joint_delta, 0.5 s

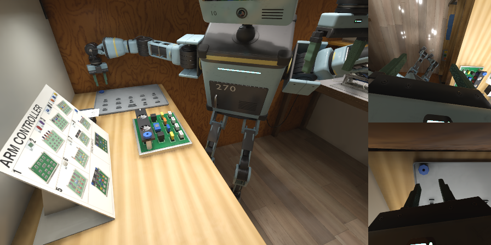R joints 114 113 -88 56 -85 88 -112, 112 -843 879, 0 1 -100, -81 58 1, 45. L joints 162 52 -85 114 -49 112 -78, 354 241 1160, 0 0 -100, 52 -86 0, 110. Torso joints 353. Base. Camera 938 73 1293, -78 -32 -54, -38 92 0

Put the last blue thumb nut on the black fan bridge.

R522458409396539446432500
